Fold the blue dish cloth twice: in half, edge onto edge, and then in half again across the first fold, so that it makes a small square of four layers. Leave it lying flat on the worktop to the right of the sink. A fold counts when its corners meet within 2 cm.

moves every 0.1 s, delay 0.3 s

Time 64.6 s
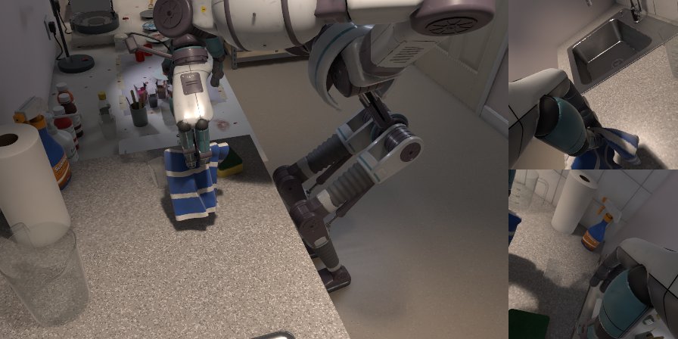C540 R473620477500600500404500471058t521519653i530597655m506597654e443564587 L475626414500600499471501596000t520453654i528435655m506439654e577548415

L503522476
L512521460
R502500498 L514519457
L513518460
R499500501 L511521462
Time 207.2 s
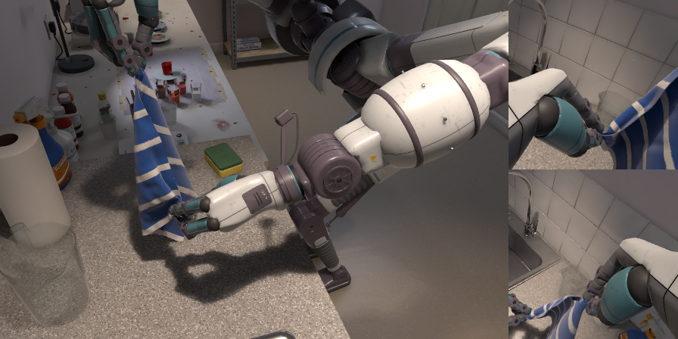C540 R459573403504599489421497439000t520551652i531565655m506559651e476561534 L475629378424556533549516586000t521451653i531436655m506446650e629565420

R503501502 L503492490496506496500
R503500503 L504491490496506496500
R504501503e501495503 L506491488496506496500e500520494
R505500503e502493505 L507489486496507495500e497518493
R508502505500501500500e501492507 L510483481494510493500e493522488
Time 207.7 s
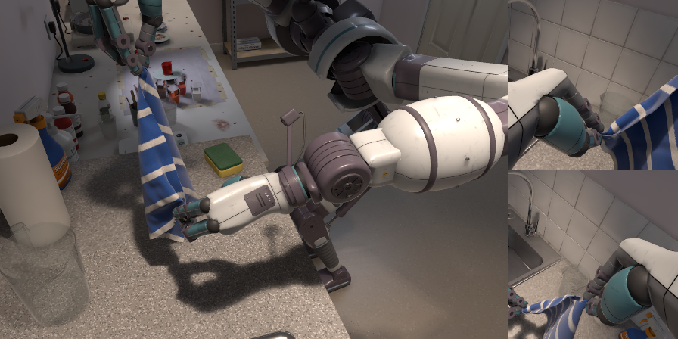C540 R460573404504599489421496439000t520551652i531565655m506559651e475560535 L477626374429561536556518581000t521451653i531436655m506446650e640594412

R510503506e499492508 L511478478492512491500e487521486
R511505506e498492509 L512476477491513491500
R511506506e499491509 L512476480491514491500
R512506507501500500500 L512475482490514490500t505469486
R513507508 L511474485490514490500i497525488
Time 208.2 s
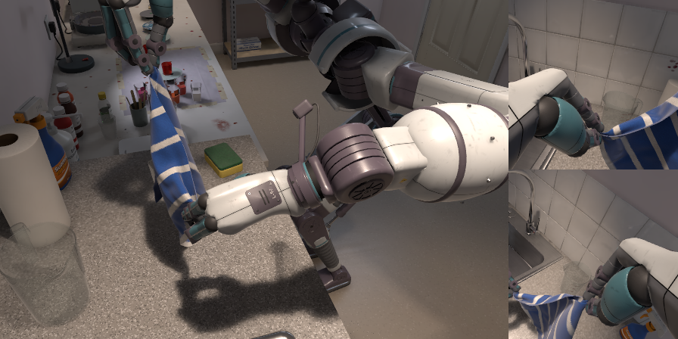C540 R464574406504599489420496440000t520551652i531565655m506559651e475557538 L482619365443573539571519568000t521450653i531436655m506446650e637605407

R514509508 L509474486491513490500
R513509508500501499500 L508474489491513490500
R513510508 L508474492491514490500
R514511508 L509474494490514490500
R514512508501500500500 L508475496490513490500
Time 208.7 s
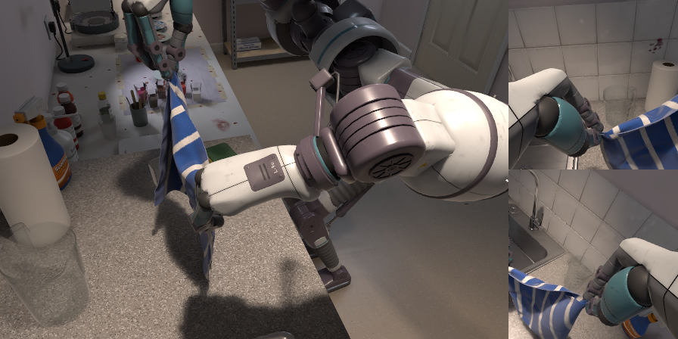C540 R471578410504599489420496440000t520551652i531565655m506559651e473554543 L489606357466587537588515545000t520450652i530435656m506446651e623611398

R514512508 L507476499491513490500e428525483
R513511507e498498504 L506478501492512490500e431515487
R512510506e499498504 L505481503493510491500e442504493
R510507505e500499503 L505483504494508492500
R507504504e500498502 L502488505496506495500
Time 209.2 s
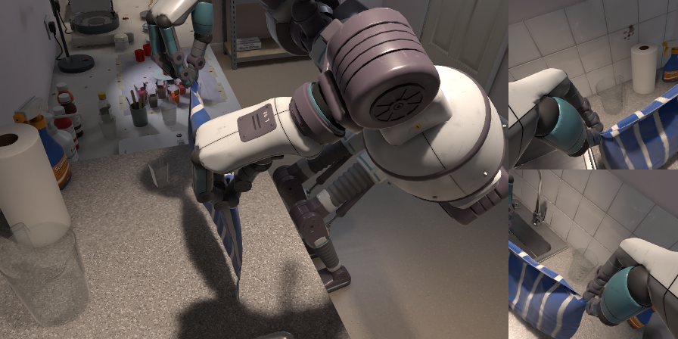C540 R478584414504599489420497441000t520551652i531565655m506559651e471552547 L495593354488595527598506521000t520449652i530435656m506445651e596620389

R502502502500501500500e499500500 L500495502498502497500
hold
L500501499499500499500
L500501500
hold
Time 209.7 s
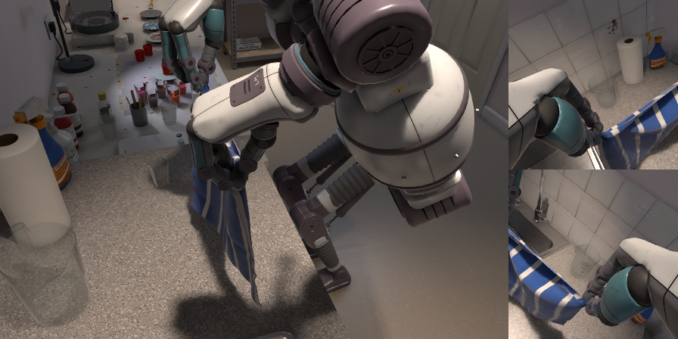C540 R481587416503599489419496441000t520551652i531565655m506559651e471552549 L497587355499598521599499511000t520449652i530435656m506445651e578621387

hold
hold
hold
hold
hold
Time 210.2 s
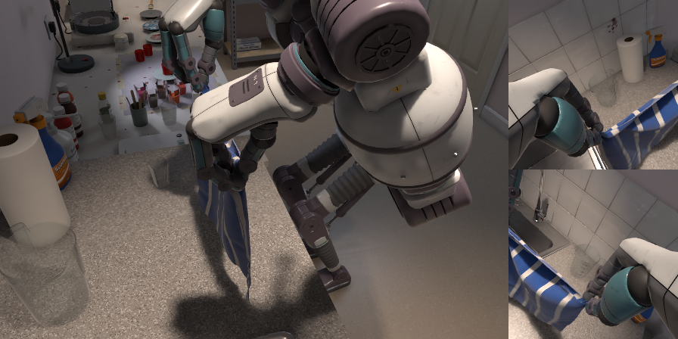C540 R482587416504599489419497441000t520551652i531565655m506559651e470552549 L497587355500598520599498510000t520449652i530435656m506445651e578621387

hold
hold
hold
hold
hold
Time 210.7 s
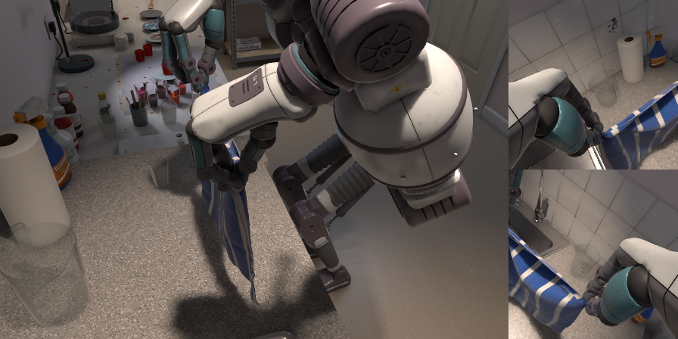C540 R482587416504599489419497441000t520551652i531565655m506559651e471552549 L497587355499598520599498511000t520449652i530435656m506445651e578621387

hold
hold
hold
hold
hold
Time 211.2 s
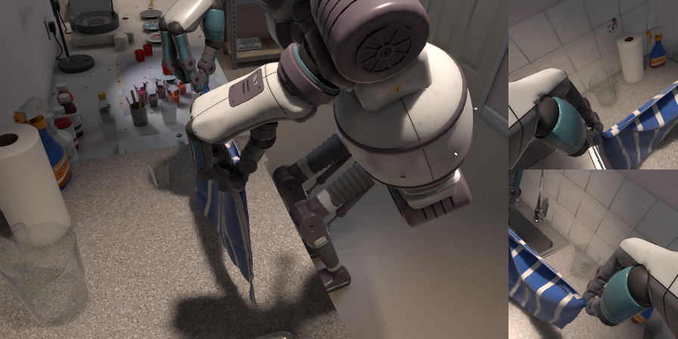C540 R482587416504599489419497441000t520551652i531565655m506559651e471552549 L497587355499598520599498511000t520449652i530435656m506445651e578621387

hold
hold
hold
hold
hold
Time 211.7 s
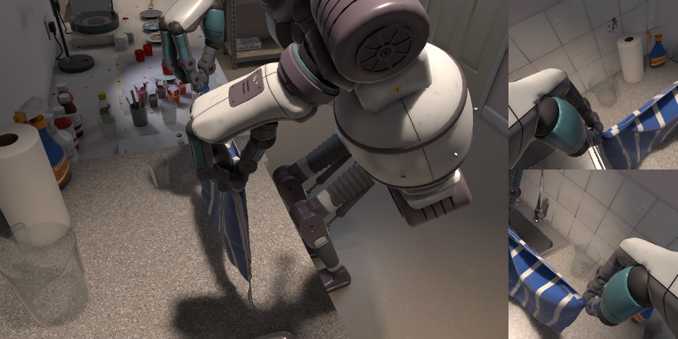C540 R482587416504599489419497441000t520551652i531565655m506559651e471552549 L497587355499598520599498511000t520449652i530435656m506445651e578621387

hold
hold
hold
hold
hold
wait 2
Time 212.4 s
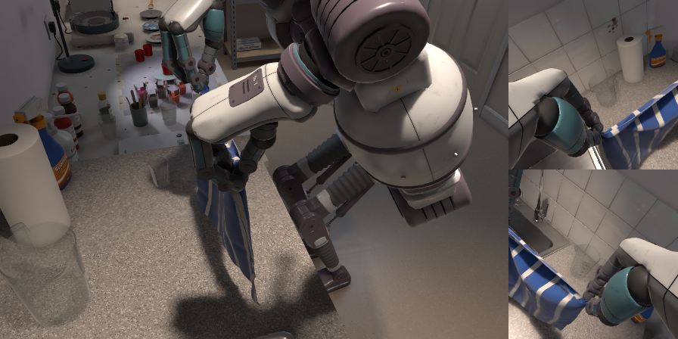C540 R482587416504599489419497441000t520551652i531565655m506559651e471552549 L497587355499598520599498511000t520449652i530435656m506445651e578621387

hold
hold
hold
hold
hold
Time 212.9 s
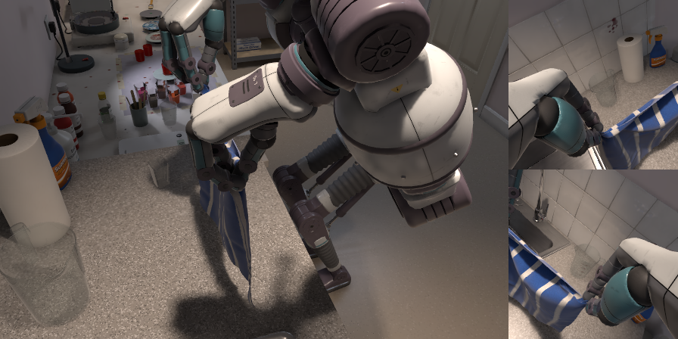C540 R482587416504599489419497441000t520551652i531565655m506559651e471552549 L497587355499598520599498511000t520449652i530435656m506445651e578621387

hold
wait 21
R501502501 L501507500
R501505501 L502516500
R501514500 L503526499
R500522499 L501533498
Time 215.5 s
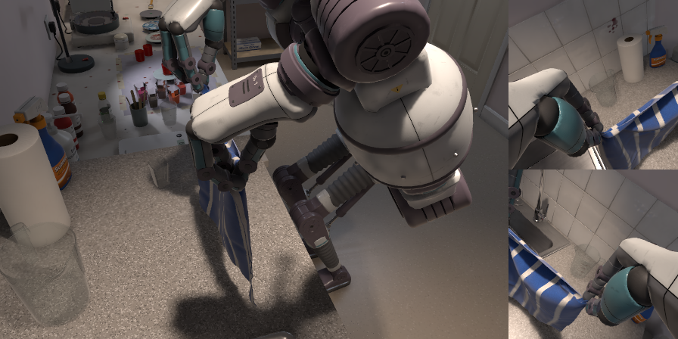C540 R482587416504599489419497441000t520551652i531565655m506559651e471552549 L497587355499598520599498510000t520449652i530435656m506445651e578621387

R491527497 L491533496
R480526495 L480528493
R470523493 L470523492
R466521492 L467521491
R467520491 L467520491
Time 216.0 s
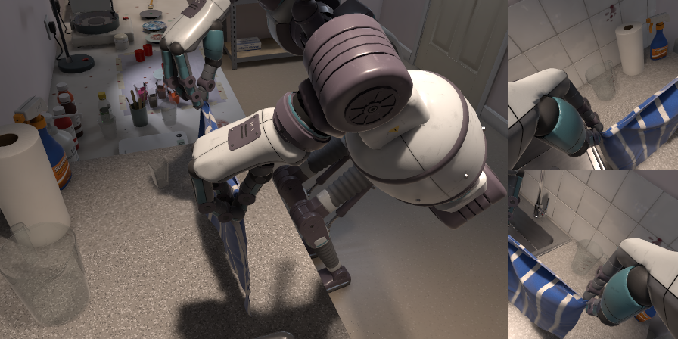C540 R480596416503599489419496441000t520551652i531565655m506559651e468555549 L495601354500598520599498510000t520449652i530435656m506445651e592622388

R469520492 L469520491
R469520492 L469521491
R469521492 L469522492e479506499
R470524492e493515496 L470524492
R473526493e492516496 L473525492
